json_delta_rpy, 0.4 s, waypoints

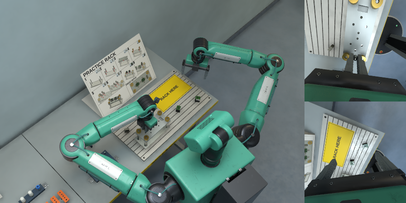R 513 -328 193, 0 1 -100, -76 -65 -1, 110. L 418 56 126, -1 1 -100, -99 -17 0, 11. Base. Camera -268 593 1616, 44 -36 -82, -59 -81 4

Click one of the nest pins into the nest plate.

{"right": {"position": {"x": 0.0, "y": 1.3, "z": 0.3}, "rotation": {"roll": -0.1, "pitch": 0.0, "yaw": 0.0}}, "left": {"position": {"x": -0.2, "y": -4.2, "z": -14.3}, "rotation": {"roll": -0.4, "pitch": -0.1, "yaw": 0.0}, "grip": 0.00}, "base": {"forward": -0.2, "left": -0.3, "turn_left": 0.0}}
